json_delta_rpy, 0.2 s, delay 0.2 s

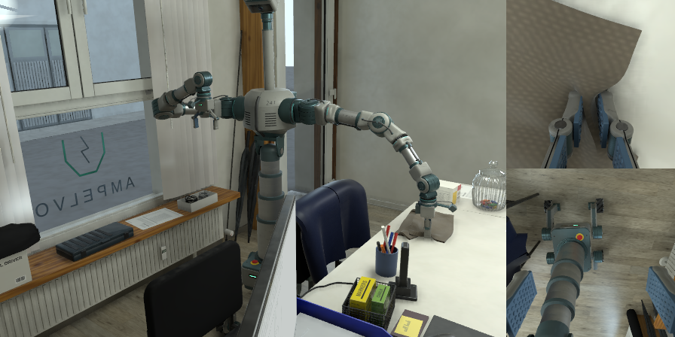R 361 -130 1174, 0 0 -100, 0 -100 0, 96. L 153 805 759, -7 5 -100, 99 9 -6, 13. Base. Camera 1949 1033 1539, -83 -48 -27, -49 87 -4

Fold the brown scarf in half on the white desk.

{"left": {"position": {"x": -4.1, "y": -0.1, "z": 0.1}, "rotation": {"roll": -0.2, "pitch": -0.1, "yaw": 0.0}, "grip": 0.06}}
